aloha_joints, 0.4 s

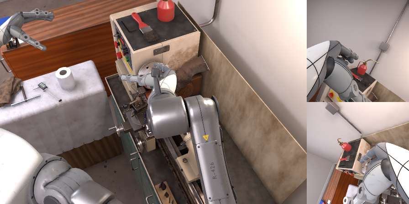R joints -30 89 72 124 -67 59 -78, 398 -301 682, 37 89 -27, 83 -45 -35, 73, tips 9 -10 133, 17 112 134, 7 47 81, -11 43 72. L joints 53 38 9 141 -127 93 -88, 487 84 642, 37 -85 -37, -91 -27 -31, 104, tips 9 10 133, 25 -112 135, 7 -113 135, -11 -113 131. Torso joints 871. Camera -83 -548 1252, 55 25 -80, 37 -93 -3
[0.931, 0.664, 0.156, 2.454, -2.212, 1.625, -1.528, 1.00, 0.009, 0.010, 0.133, 0.025, -0.112, 0.135, 0.007, -0.113, 0.135, -0.011, -0.113, 0.131, -0.528, 1.554, 1.255, 2.170, -1.165, 1.028, -1.355, 0.71, 0.009, -0.010, 0.133, 0.017, 0.112, 0.134, 0.007, 0.047, 0.081, -0.011, 0.043, 0.072, 0.871]

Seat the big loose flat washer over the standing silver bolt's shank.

[0.932, 0.664, 0.156, 2.455, -2.211, 1.626, -1.528, 1.00, 0.009, 0.010, 0.133, 0.025, -0.112, 0.135, 0.007, -0.113, 0.135, -0.011, -0.113, 0.131, -0.400, 1.630, 0.838, 2.155, -0.868, 0.584, -1.545, 0.71, 0.009, -0.010, 0.133, 0.017, 0.112, 0.134, 0.006, 0.047, 0.082, -0.011, 0.043, 0.072, 0.870]
